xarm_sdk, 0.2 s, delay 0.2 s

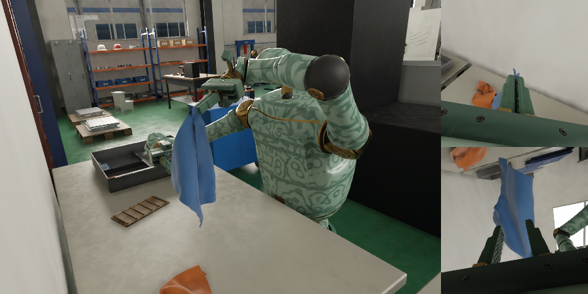R 534 -68 222, 3 100 -8, -100 3 0, 36. L 516 95 426, 90 26 -34, 28 -96 0, 3. Base. Camera 849 753 570, -48 -82 -32, -85 52 -7
right.set_servo_cartesian([533.6, -68.3, 221.9, 179.1, 85.5, -92.6])
right.set_gripper_position(278)
left.set_servo_cartesian([516.0, 95.1, 426.5, 179.7, -69.9, 16.7])
left.set_gripper_position(21)
base.move(0.0, 0.0, 0.0)

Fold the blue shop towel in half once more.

right.set_servo_cartesian([540.6, -69.8, 236.7, 180.8, 86.5, -90.4])
left.set_servo_cartesian([506.9, 90.2, 424.5, 179.8, -69.8, 4.6])
left.set_gripper_position(23)
base.move(0.1, -0.1, 0.0)
